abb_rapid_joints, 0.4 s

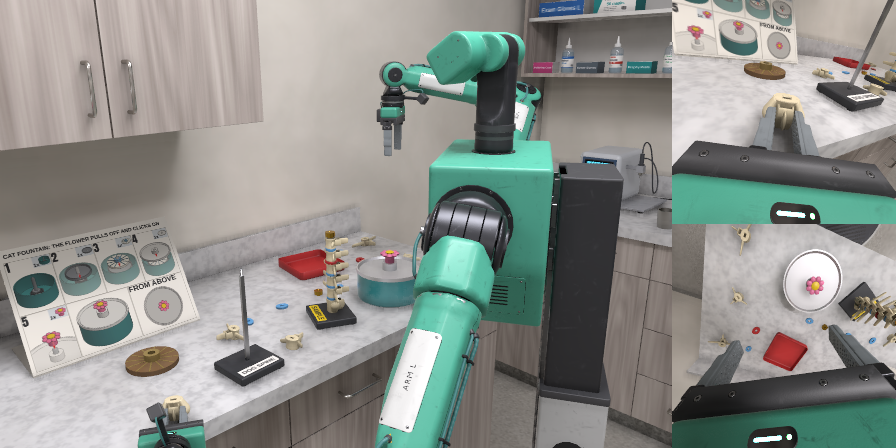R joints 25 111 -3 115 118 -102 22, 368 -503 418, 0 0 -100, 0 100 0, 110. L joints 8 47 -21 83 143 -48 78, 602 319 24, 54 -84 -7, -84 -55 0, 22. Torso joints 759. Base. Camera -19 1117 679, 32 -91 -28, -95 -32 -3
T_ROB_R: MoveAbsJ [25.5,111.4,-2.9,114.6,118.2,-102.4,22.3], vmax, fine, tool0;
T_ROB_R: g_MoveTo 110.0;
T_ROB_L: MoveAbsJ [8.4,46.8,-20.9,83.4,142.8,-47.7,78.1], vmax, fine, tool0;
T_ROB_L: g_MoveTo 21.8;
Set_torso [759.1];
Set_base [0.0,0.0,0.0];

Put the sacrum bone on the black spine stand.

T_ROB_L: MoveAbsJ [8.4,47.9,-20.6,85.2,142.8,-46.9,79.5], vmax, fine, tool0;
T_ROB_L: g_MoveTo 14.1;
